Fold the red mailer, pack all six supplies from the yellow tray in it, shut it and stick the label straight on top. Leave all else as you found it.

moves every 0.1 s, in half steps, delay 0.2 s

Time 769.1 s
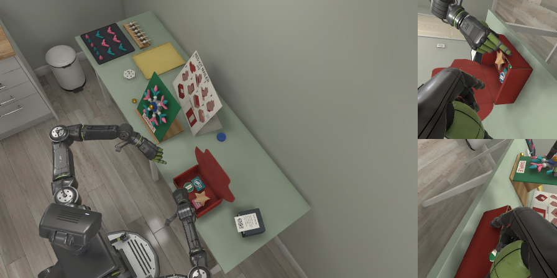C562 R502883362531593522443500582072t515488623i515605624m506543574r490540566l479539559e521819262 L469856412557577529447507585071t515512623i515396624m506457578r490460566l479461560e357823414

Rt499503500
Rt500504500
hold
Rt500502501
Rt499498501
Rt499496500
hold
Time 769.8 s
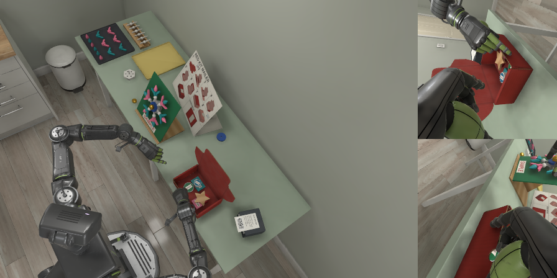C562 R502883362531593522443500582068t516492623i515605624m506543574r490540566l479539559e521819262 L469856412557577529447507585071t515512623i515396624m506457574r490460566l479461560e357823414

R499498496t499497499
R497494492 L504496499502500499500
R495486486502500499500 L511494505502500496500
R495478479503500498500 L515494511502500496500
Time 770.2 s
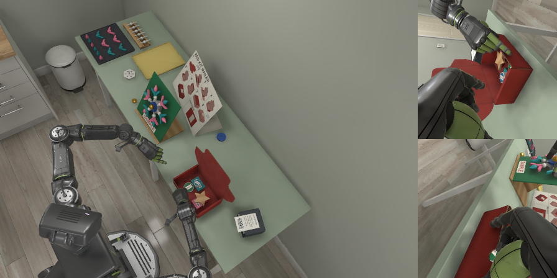C562 R502883362531593522443500582072t515488623i515605624m506543574r490540566l479539559e521819262 L469856412557577529447507585071t515512623i515396624m506457574r490460566l479461560e357823414

R499472471504500495500 L519494516504500495500
R510470466504500492500t500501500 L522494517504502495500
R521468461506500491500 L522496514504502495500
R534466451507500490500 L522496514504500495500
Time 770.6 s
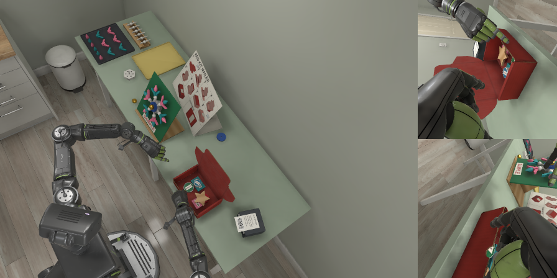C562 R502879358533591524443500582072t515487623i515605624m506543574r490540566l479539559e521817258 L473855415560574531448507585071t515512623i515396624m506457574r490460566l479461560e359824415

R543462443507500490500 L520494515503500493500
R544460442507500490500 L520494515504500492500
R544458442509500489500 L520496518505500494500
R547458445508500487500 L521496519504500495500
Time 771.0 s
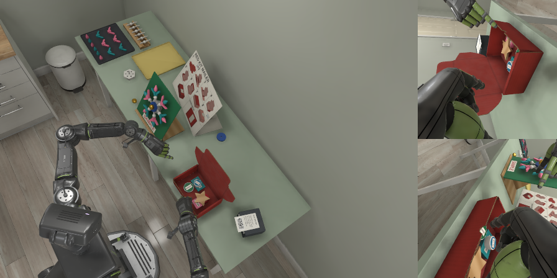C562 R510871347540587529443500582071t515488623i515605624m506543574r490540566l479539559e522814244 L478855419563571531449507586071t515512623i515396624m506457574r490460566l479461560e363825416

R550460450508500487500e484488436 L520496518504500495500
R553466457509500489500 L520494518504500495500e517500503
R556472465509500489500 L520492518504500495500e520496503
R563476475509498489500 L520492518504500492500e520498503
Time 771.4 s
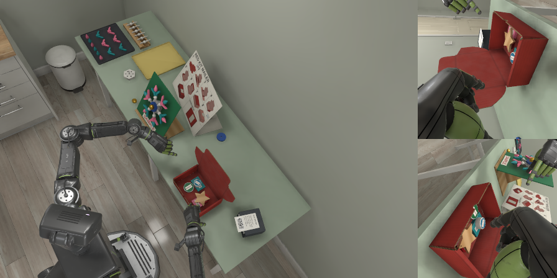C562 R521862337548580535442499582071t515488623i515605624m506543574r490540566l479539559e519812229 L482854424566568533449507586071t515512623i515396624m506457574r490460566l479461560e367826416

R566482485510496490500 L519498516503500493500
R569482493510496490500 L520494518504500495500
R570482495512496489500 L518494519504500495500
R571486496512496489500 L519494516505500494500
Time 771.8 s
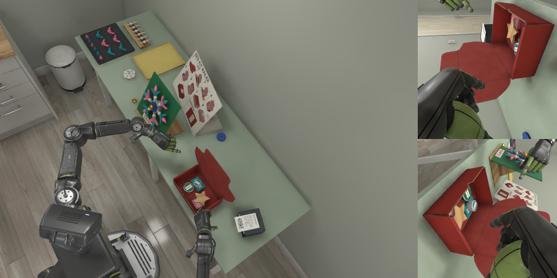C562 R535858333553574541441498580071t515488623i515605624m506543574r490540566l479539559e516813220 L487853428569564535450507586071t515512623i515396624m506457574r490460566l479461560e370826417

R572490498512496489500 L520494515505500494500
R572490498512496489500 L519496516504500495500
R572490498512496489500 L517496517504500495500
R571488496512496489500 L517494517503502493500
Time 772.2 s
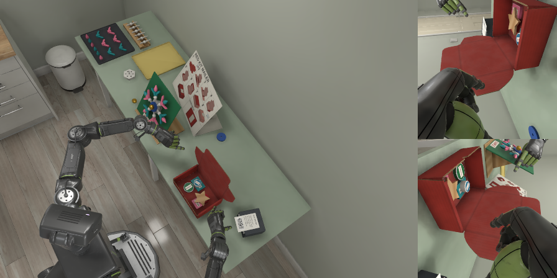C562 R551855333557566549438495578071t515488623i515605624m506543574r490540566l479539559e517818220 L492852432571560537450507587071t515512623i515396624m506457574r490460566l479461560e375828417

R568488496512498489500 L518494514503502493500
R554488496510498490500 L514496512504500495500
R536490499507498493500e504508512 L509496509
R518492497 L503496505e507498500
